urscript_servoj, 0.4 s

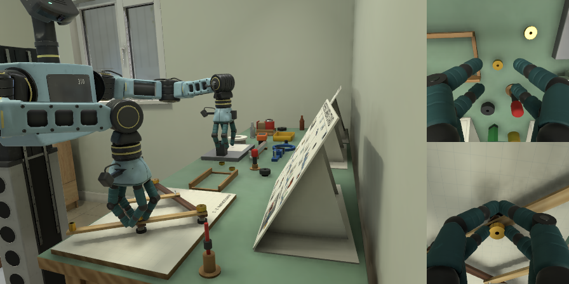R joints 77 67 -86 114 -98 84 50, 430 -274 44, 0 1 -100, -100 5 0, 0, tips 19 -4 130, 19 7 130, -19 15 130, -19 -18 130. L joints 78 47 -74 85 -99 96 114, 536 260 92, -1 0 -100, 21 98 0, 36, tips 19 26 131, 19 -26 131, -19 -26 131, -19 26 131. Torso joints 628. Base. Camera 743 -838 326, -22 96 -20, 98 21 -5
servoj([1.3482, 1.1676, -1.5030, 1.9843, -1.7044, 1.4746, 0.8733]) # right
rq_move(255) # right
set_thumb([0.019, -0.004, 0.130]) # right
set_index([0.019, 0.007, 0.130]) # right
set_middle([-0.019, 0.015, 0.130]) # right
set_ring([-0.019, -0.018, 0.130]) # right
servoj([1.3570, 0.8186, -1.2991, 1.4819, -1.7253, 1.6730, 1.9923]) # left
rq_move(174) # left
set_thumb([0.019, 0.026, 0.131]) # left
set_index([0.019, -0.026, 0.131]) # left
set_middle([-0.019, -0.026, 0.131]) # left
set_ring([-0.019, 0.026, 0.131]) # left
set_torso([0.628])
set_base([0.000, 0.000, 0.0000])

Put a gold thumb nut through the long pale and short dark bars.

servoj([1.3353, 1.1747, -1.4928, 2.0020, -1.7121, 1.4798, 1.1282]) # right
set_thumb([0.019, 0.006, 0.125]) # right
set_index([0.019, -0.008, 0.123]) # right
set_middle([-0.019, 0.000, 0.124]) # right
set_ring([-0.019, -0.002, 0.125]) # right
set_index([0.019, -0.025, 0.131]) # left
set_middle([-0.019, -0.025, 0.131]) # left
set_ring([-0.019, 0.026, 0.132]) # left
set_base([0.000, 0.000, 0.0001])
